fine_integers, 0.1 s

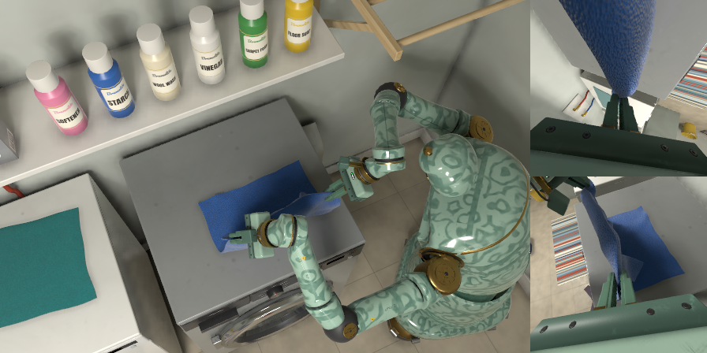R 529 157 1026, 56 37 -74, 60 -80 5, 9. L 721 363 1028, 71 9 -70, -44 83 -34, 5. Camera 458 750 2305, 18 -41 -90, -93 -36 -2
52864,15706,102593,-26233,-9025,-10361,871,72109,36318,102777,-7147,22420,-1824,510

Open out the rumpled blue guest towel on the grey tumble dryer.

50407,18023,99257,-26263,-8931,-9490,527,69547,38628,99136,-7443,22931,-1437,441
